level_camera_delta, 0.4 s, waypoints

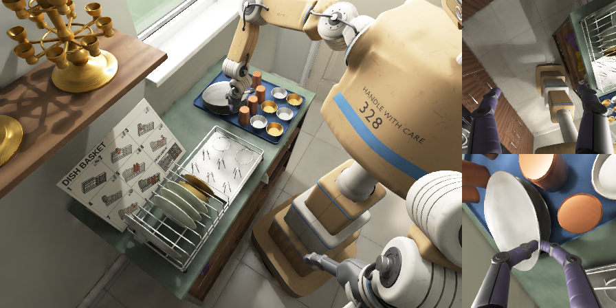R 4 923 846, -16 91 37, 23 40 -89, 0, tips 0 -8 144, 0 6 145. L 188 510 30, 0 100 0, -55 0 84, 126, tips 0 75 146, 0 -74 147. Base. Camera 1848, 1 85 53, 100 -1 0

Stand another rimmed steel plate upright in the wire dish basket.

R497428514478501494500t500525484i500464475 L500500500500500500500 B500500500
